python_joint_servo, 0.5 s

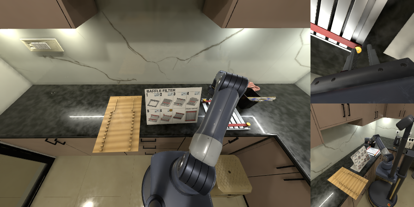R joints 30 67 44 0 69 105, 606 -310 121, 0 0 -100, -71 70 0, 27. Torso joints 575. Base. Head 0 52. Camera 18 152 787, 62 0 -78, 0 -100 0
arm.servo_j([0.517, 1.166, 0.771, 0.001, 1.203, 1.832])
arm.gripper.move(0.027)
torso.move(0.575)
base.move(0.000, 0.000, 0.000)
head.move(0.000, 0.899)

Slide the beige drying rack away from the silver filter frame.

arm.servo_j([0.565, 0.804, 1.250, -0.002, 1.087, 1.469])
head.move(-0.001, 0.898)
